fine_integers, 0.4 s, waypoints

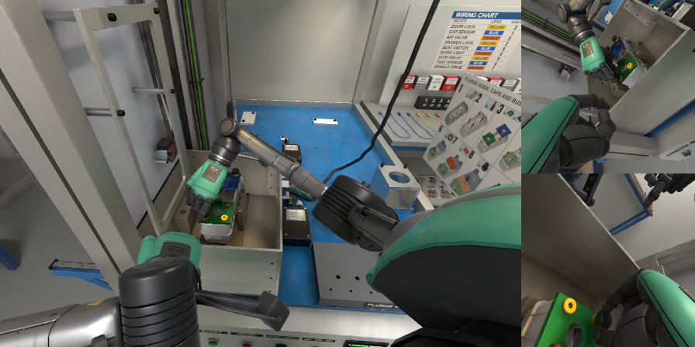R 523 -194 979, 19 26 -95, -62 78 9, 8, tips 16 30 124, 16 62 125, 7 44 63, -10 43 55, -22 42 51. L 319 -62 1073, 26 25 -93, -83 55 -9, 0, tips 33 -78 95, 29 -110 121, 5 -40 64, -10 -37 59, -22 -38 54. Base. Head -36 36. Camera 83 -51 1437, 65 -47 -60, -58 -81 2
52332,-19440,97853,-9293,27049,2679,836,1612,3007,12416,1630,6241,12550,663,4446,6272,-1009,4296,5549,-2193,4173,5098,31905,-6243,107257,-13393,24377,1290,0,3260,-7758,9462,2870,-10956,12125,536,-4029,6431,-968,-3738,5894,-2221,-3775,5405,0,0,0,-6209,6202

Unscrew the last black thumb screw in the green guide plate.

52374,-19370,97719,-11424,26373,2839,0,1605,4418,11964,1828,4699,12031,659,4448,6262,-1017,4356,5521,-2153,4170,5093,31904,-6254,107256,-13375,24396,1292,0,3284,-7791,9504,2935,-10901,12129,538,-4030,6423,-948,-3760,5960,-2208,-3779,5396,6,6,1,-6208,6198
